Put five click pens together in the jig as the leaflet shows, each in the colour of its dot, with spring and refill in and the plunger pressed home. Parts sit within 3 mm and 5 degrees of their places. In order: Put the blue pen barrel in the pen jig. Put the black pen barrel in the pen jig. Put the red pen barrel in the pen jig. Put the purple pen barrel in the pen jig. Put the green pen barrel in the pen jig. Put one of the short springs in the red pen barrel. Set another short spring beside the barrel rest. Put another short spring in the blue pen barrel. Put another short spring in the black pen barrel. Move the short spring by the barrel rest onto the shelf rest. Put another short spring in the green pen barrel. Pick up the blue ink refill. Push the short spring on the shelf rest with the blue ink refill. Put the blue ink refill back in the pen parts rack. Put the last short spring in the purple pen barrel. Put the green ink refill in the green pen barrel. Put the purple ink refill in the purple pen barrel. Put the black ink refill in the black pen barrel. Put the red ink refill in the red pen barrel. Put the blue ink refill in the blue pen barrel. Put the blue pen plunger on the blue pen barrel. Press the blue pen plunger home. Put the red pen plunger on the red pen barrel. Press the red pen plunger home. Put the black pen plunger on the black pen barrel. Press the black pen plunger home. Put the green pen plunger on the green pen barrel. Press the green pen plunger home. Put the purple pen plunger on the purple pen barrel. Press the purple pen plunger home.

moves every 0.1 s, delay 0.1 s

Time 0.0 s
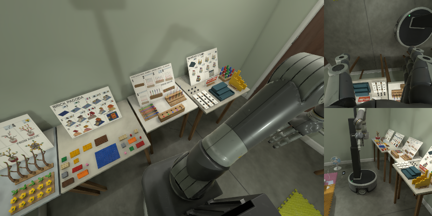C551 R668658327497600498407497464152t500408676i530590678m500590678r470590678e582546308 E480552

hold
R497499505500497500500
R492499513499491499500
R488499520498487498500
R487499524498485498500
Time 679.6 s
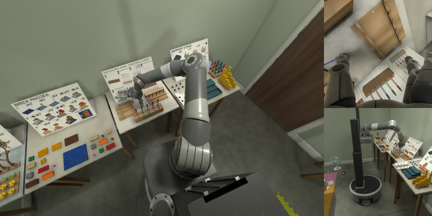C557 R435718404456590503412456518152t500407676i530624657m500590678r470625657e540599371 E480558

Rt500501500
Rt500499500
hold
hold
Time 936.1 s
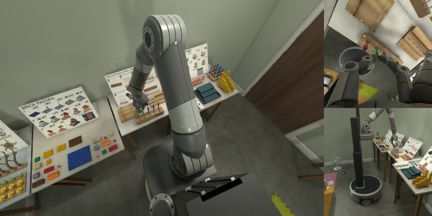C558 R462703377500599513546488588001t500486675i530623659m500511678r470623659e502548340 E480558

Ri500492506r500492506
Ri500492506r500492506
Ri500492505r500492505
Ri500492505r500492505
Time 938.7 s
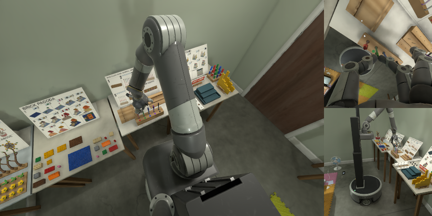C557 R462703378500599513546488588001t500487675i530594676m500511677r470596676e502547340 E480558

Re500502500
hold
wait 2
Rt500503499m500496499
Rt500499500m500499500
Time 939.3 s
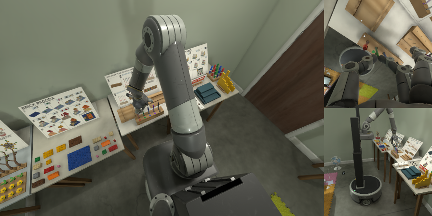C558 R462703378500599513546488588001t500487675i530594676m500511677r470596676e502548339 E480558

Rt500498500m500501500
Rt500497500m500503500
Rt500496500m500504500
hold
Ri500513494m500503500r500512493
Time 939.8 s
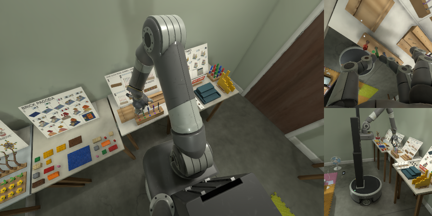C558 R462703378500599513546488588006t500484676i530594676m500514678r470596676e502548340 E480558

Rt500498500i500517491r500517490
Ri500517490m500502500r500517490
Ri500516489r500516489
Ri500514489r500513490
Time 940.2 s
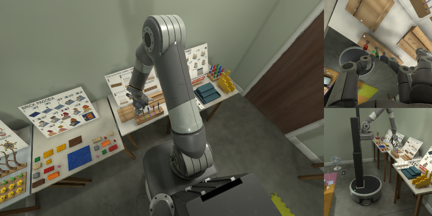C558 R462703378500599513546488588012t500481676i530609669m500516678r470610668e502548340 E480558

Ri500511492r500510492
Ri500506495r500506495
hold
Ri500501499
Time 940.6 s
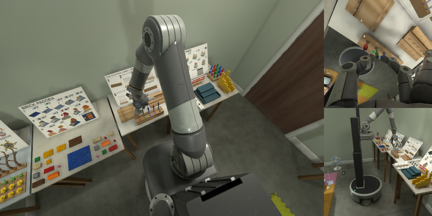C558 R462703378500599513546488588013t500481676i530623658m500517678r470623659e502548340 E480558

Rr500501499
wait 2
Rt500504500m500495500
hold
Rt500504500m500495500
Rt500504500m500495500
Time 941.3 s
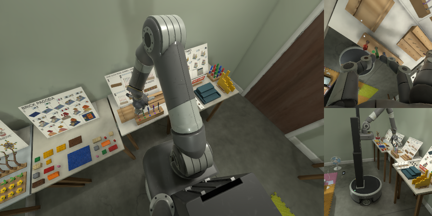C558 R462703378500599513546488588006t500483676i530625657m500513678r470625657e502548340 E480558

Rt500504500m500495500
Rt500504500m500495500
Rt500502499i500499501m500496498r500499501
Rt500504498i500493506m500492496r500493506
Rt500505497m500491495
Rt500506498i500492506m500490496r500492506
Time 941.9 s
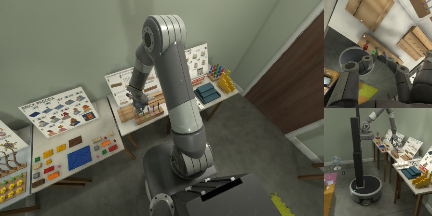C558 R462703378500599513546488588001t500486676i530623658m500510678r470623658e502548340 E480558

Rt500506498i500492506r500492506
Ri500492506r500492506
Ri500492505r500492505
Ri500492505r500492505
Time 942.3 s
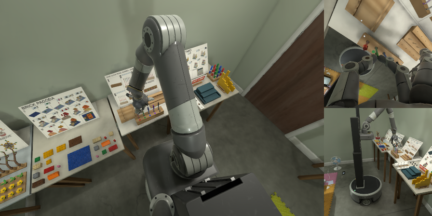C558 R462703378500599513546488588001t500486676i530613666m500510678r470613666e502548340 E480558

Ri500492505r500492505
Ri500492505r500492505
Ri500492505r500492505
hold
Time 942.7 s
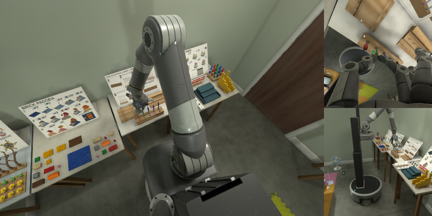C558 R462703378500599513546488588001t500486676i530604672m500510678r470604672e502548340 E480558

R500495500e500496500
R500488500e500488500
R500483500e500483500
R500483500e500483500
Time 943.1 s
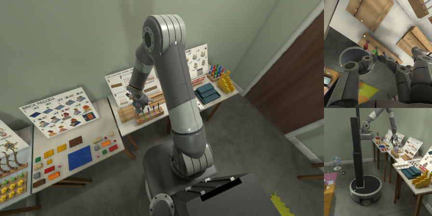C558 R462703378500599513546488588001t500486676i530598675m500510678r470598675e502547339 E480558

R500489500e500488500
Re500496500
hold
hold
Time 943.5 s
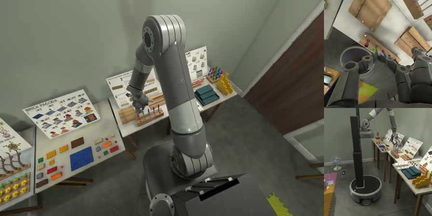C557 R462703378500599513546488588001t500486676i530598676m500510678r470598675e502548340 E480558

hold
hold
hold
hold
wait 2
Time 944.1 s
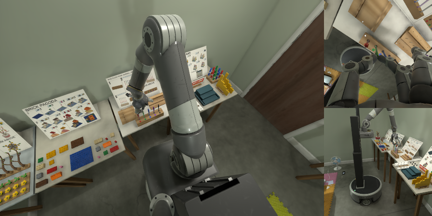C558 R462703378500599513546488588001t500486676i530598676m500510678r470598675e502547339 E480558

hold
hold
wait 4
R500498500
R500495500e500495500
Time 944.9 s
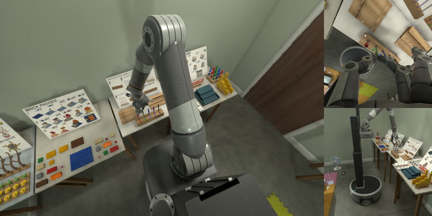C558 R462703378500599513546488588001t500486676i530598676m500510678r470598675e502547339 E480558

R501493500e499492501
R501495500e499494501
Re500498500
hold
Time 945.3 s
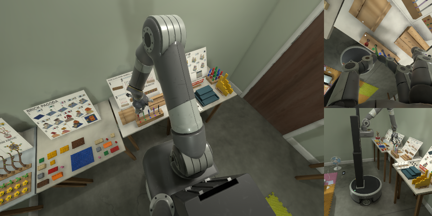C558 R463703378500599513546488588001t500486676i530598676m500510678r470598675e502548339 E480558

hold
hold
hold
hold
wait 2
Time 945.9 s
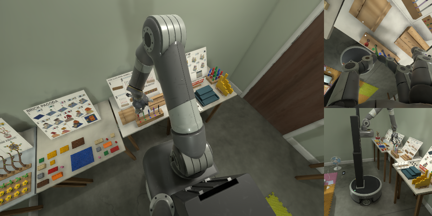C558 R463703378500599513546488588001t500486676i530598676m500510678r470598675e502548339 E480558

hold
hold
hold
hold
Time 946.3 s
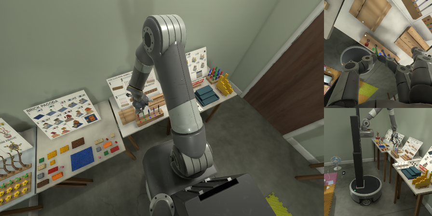C558 R463703378500599513546488588001t500486676i530598676m500510678r470598675e502548339 E480558

hold
hold
hold
hold
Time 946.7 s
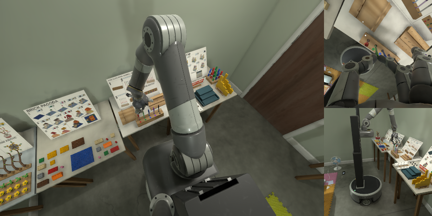C558 R463703378500599513546488588001t500486676i530598676m500510678r470598675e502548339 E480558

hold
hold
hold
hold
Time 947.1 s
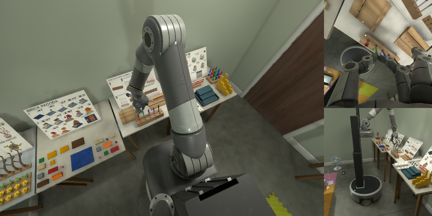C558 R463703378500599513546488588001t500486676i530598676m500510678r470598675e502548339 E480558

R500504500e500504500
R500512500e500512500
R500519500e500519500
R500520500e500521500
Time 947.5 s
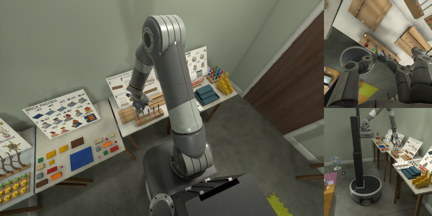C557 R463704378500599513546488588001t500486676i530598676m500510678r470598675e501547340 E480558

R500517500e501518499
R500510500e501511499
Re500503500
hold
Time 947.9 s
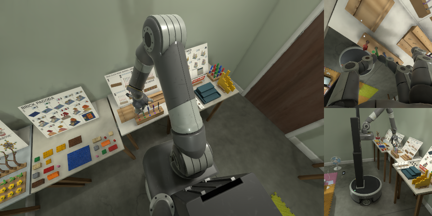C558 R462703378500599513546488588000t500486676i530598676m500510678r470598675e502547339 E480558

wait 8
Rt500503499m500496499
Rt500501500m500499500
Rt500498500m500501500
Rt500497500m500503500
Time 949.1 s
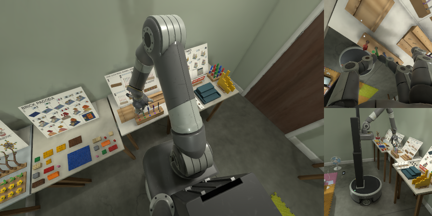C558 R462703378500599513546488588003t500485676i530598676m500511679r470598675e502548339 E480558

Rt500496499m500504499
Rt500495500i500508496m500506500r500508496
Rt500497500i500515491m500505500r500515491
Ri500514491m500503500r500514491
Ri500511492r500511492
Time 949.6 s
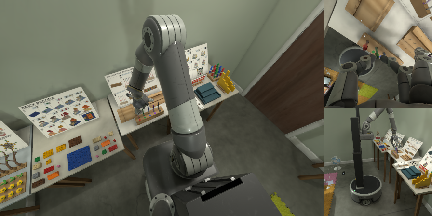C558 R462703378500599513546488588013t500481676i530608670m500517678r470608670e502548339 E480558

Ri500511491r500511491
Ri500511491r500511491
Ri500509493
Rr500505496
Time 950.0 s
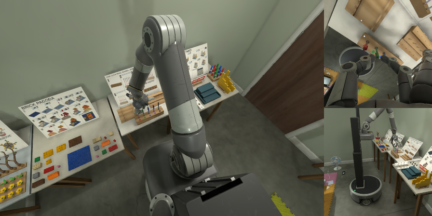C558 R462703378500599513546488588013t500481676i530621660m500517678r470621660e502548339 E480558

hold
Rr500501499
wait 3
R500493500
R501487501
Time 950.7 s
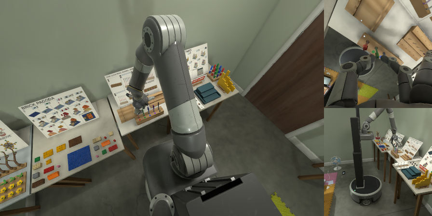C558 R463703377500599513546488588013t500481676i530624657m500517678r470624657e502548339 E480558

R506485507
R510486515
R514491521
R517497524
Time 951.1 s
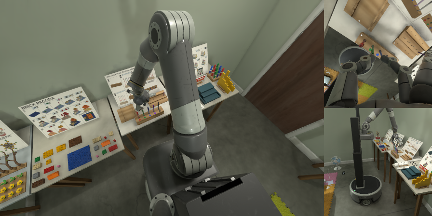C558 R465697382500599514546488588013t500481676i530624657m500517678r470624657e506545338 E480558

R519500525500500501500
R518501526
R518501526e518508512
R518501526
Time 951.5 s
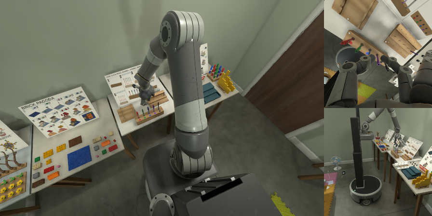C558 R473697393499599513546489588013t500481676i530624657m500517678r470624657e514547342 E480558

R518502525
R518502524
R517502523
R517503524
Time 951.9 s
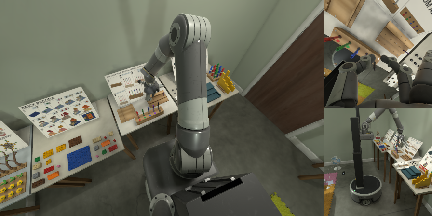C558 R481697404499599513546489588013t500481676i530624657m500517678r470624657e521551347 E480558

R517507523
R517509523
R517512523
R517514523
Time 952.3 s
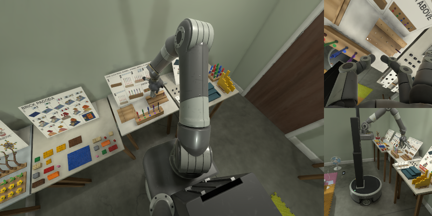C558 R489701414499599513546489588013t500481676i530624657m500517678r470624657e525556352 E480558

R516515522
R516514522
R515515521501500501500e513520512
R514517520
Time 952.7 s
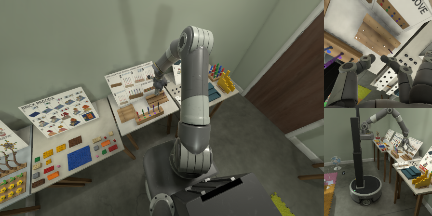C558 R496707424499599513546489588013t500481676i530624657m500517678r470624657e529564357 E480558

R514518520
R513517519
R511516515
R509514512
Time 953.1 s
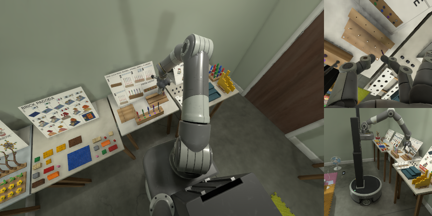C558 R502715433498599513546489588013t500481676i530624657m500517678r470624657e534573363 E480558

R506512509
R504509506
R502505503
hold
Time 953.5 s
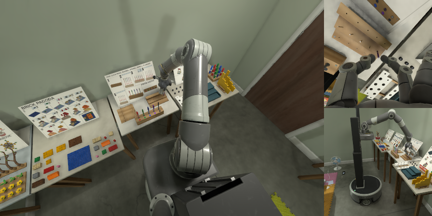C558 R504720436498599513546489588013t500481676i530624657m500517678r470624657e535579365 E480558

hold
hold
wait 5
R502504500
R503507500
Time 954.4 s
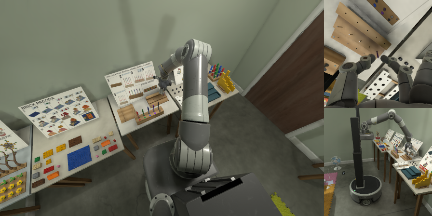C558 R504720436498599514546489588013t500481676i530624657m500517678r470624657e535579365 E480558

R502508500
R501507500
R500506500
R501504500
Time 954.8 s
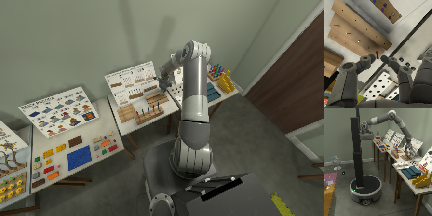C558 R505723436498599514546489588013t500481676i530624657m500517678r470624657e535581366 E480558

hold
hold
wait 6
R500501500
R500502500
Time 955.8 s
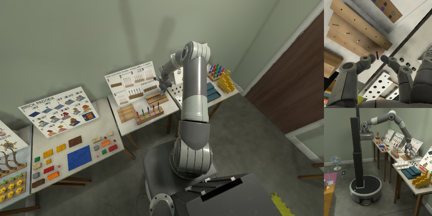C558 R505724436498599514546489588013t500481676i530624657m500517678r470624657e535582366 E480558

R500502500
R500501500
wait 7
Rt500505500m500495500
hold
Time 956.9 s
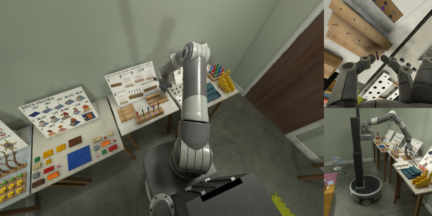C558 R505725436498599514546489588013t500481676i530624657m500517678r470624657e535583367 E480558

Rt500505500m500495500
Rt500505500m500495500
Rt500505500m500495500
Rt500501500m500498500
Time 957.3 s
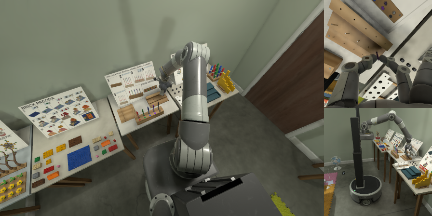C558 R505725436498599514546489588003t500486676i530624657m500512678r470624657e535583367 E480558

Rt500502498i500499501m500494497r500498502
Rt500505497i500494505m500490495r500493506
Ri500491508
Rt500506498r500492506
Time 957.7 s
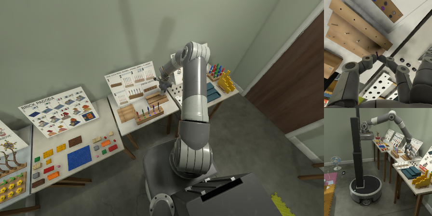C558 R505725436498599514546489588001t500486676i530623659m500511678r470622659e535583367 E480558

Rt500506498i500492506r500492506
Ri500492506m500492497r500492506
Ri500492505r500492505
Ri500493504r500492505
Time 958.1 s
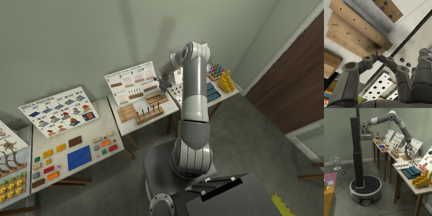C558 R505725436498599514546489588001t500487676i530613667m500510678r470613666e535583367 E480558

Rr500492505
Ri500494503r500492505
Ri500493504r500492505
Ri500493504r500494503
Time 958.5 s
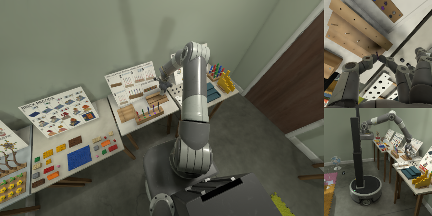C558 R505725436498599514546489588001t500487676i530605671m500511678r470603672e535583367 E480558

Ri500494503r500497501
hold
Rr500498501
R500494500i500498501r500497501e502496500
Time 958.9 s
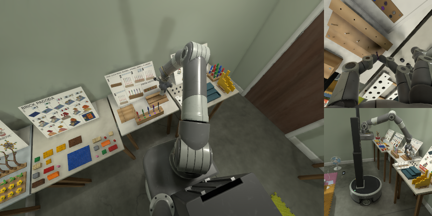C558 R505725436498599514546489588001t500487676i530597676m500511678r470597675e535583367 E480558

R500486500e502488500
R500480499e501481500
R499481499e500481500
R499486500e500487501
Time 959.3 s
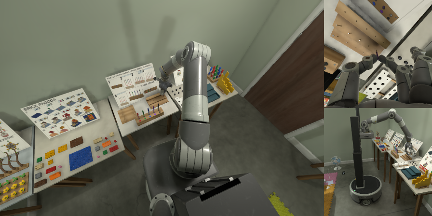C558 R505724436498599514546489588001t500487676i530595676m500511678r470594676e535583367 E480558

Re500495501
hold
hold
hold
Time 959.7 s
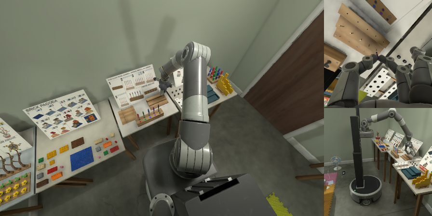C558 R505725436498599514546489588001t500487676i530595676m500511678r470594676e535583367 E480558

hold
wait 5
R500494497
R499487494
R497481491
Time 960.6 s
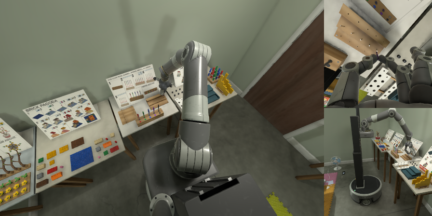C558 R505723435498599514546489588001t500487676i530595676m500511678r470594676e535582366 E480558

R496478491
R495478489
R495479487500500499500
R493480485
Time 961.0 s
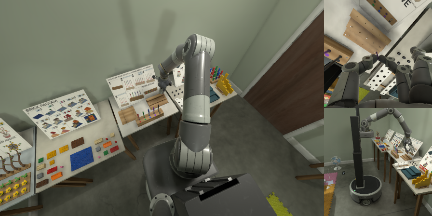C558 R503713431498599514546488588001t500487676i530595676m500511678r470594676e535573362 E480558

R491481484
R490482483
R490483483
R491485481
